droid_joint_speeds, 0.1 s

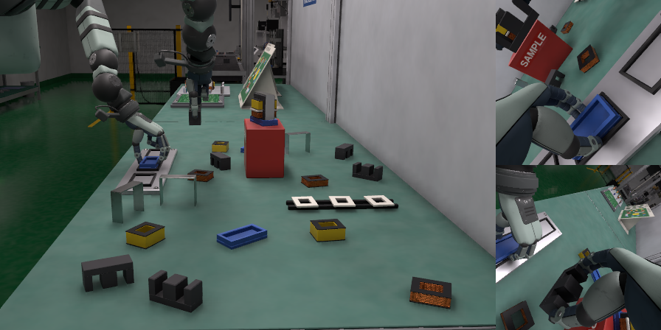R joints 129 -11 12 103 -24 2 -42, 480 22 157, 0 0 -100, 46 89 0, 59, tips 13 3 104, 20 75 106, 5 75 105, -8 36 47. L joints 99 33 31 123 2 43 -63, 402 113 30, 1 -1 -100, -86 51 -2, 34, tips 12 -13 105, 20 -60 105, 5 -60 106, -9 -36 47. Torso joints 839. Base. Camera -45 -1040 342, 52 82 -26, 85 -53 1

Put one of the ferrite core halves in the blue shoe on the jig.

[-0.01, 0.01, -0.01, 0.00, -0.01, 0.00, -0.01, 0.44, 0.000, 0.000, 0.000, 0.000, 0.000, 0.000, 0.000, 0.000, 0.000, 0.000, 0.000, 0.000, 0.00, 0.00, 0.00, -0.01, -0.01, -0.01, -0.01, 0.58, -0.010, 0.035, 0.005, 0.000, -0.019, 0.005, 0.000, -0.020, 0.005, 0.000, 0.000, 0.000, 0.000, 0.000, 0.000, 0.00]
